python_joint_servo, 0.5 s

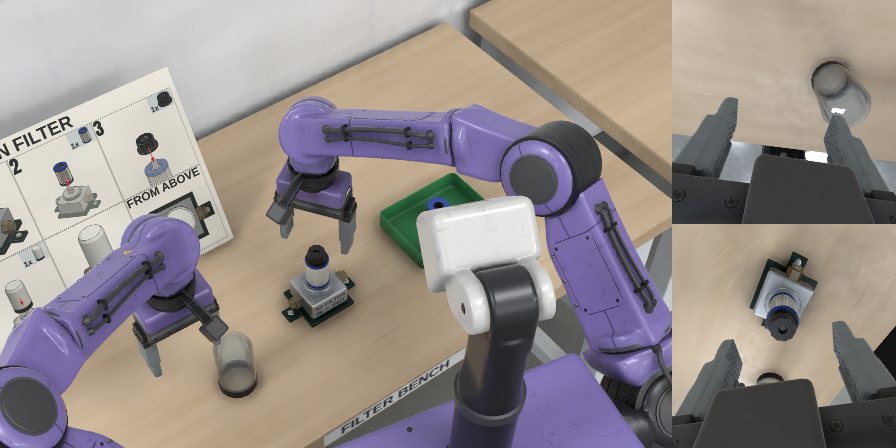R joints 136 -3 34 74 0 -81 103, 552 -30 156, 0 0 -100, -69 -73 0, 82. L joints 150 39 34 114 -29 -80 78, 450 208 143, 0 0 -100, 18 -98 0, 78. Torso joints 656. Base. Camera -369 321 1300, 61 -25 -75, -40 -92 -2
right.servo_j([2.378, -0.060, 0.598, 1.285, 0.008, -1.412, 1.803])
right.gripper.move(0.082)
left.servo_j([2.610, 0.683, 0.598, 1.993, -0.515, -1.400, 1.363])
left.gripper.move(0.078)
torso.move(0.656)
base.move(0.000, 0.000, 0.000)

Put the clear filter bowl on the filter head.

right.servo_j([2.525, 0.178, 0.587, 1.522, -0.088, -1.416, 1.542])
right.gripper.move(0.094)
left.servo_j([2.592, 0.597, 0.598, 1.975, -0.490, -1.332, 1.490])
